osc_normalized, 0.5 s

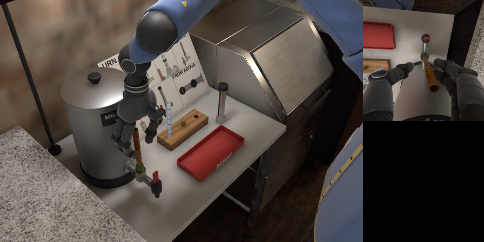R 678 186 194, 2 6 -100, 29 95 6, 46, tips 0 -35 177, 15 34 178, -15 33 178. Camera 264 761 891, 33 -67 -66, -90 -44 -1

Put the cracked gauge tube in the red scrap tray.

[-0.001, 0.011, -0.158, 0.000, 0.000, 0.000, 0.39, 0.000, 0.000, 0.000, 0.000, 0.000, 0.000, 0.000, 0.000, 0.000]
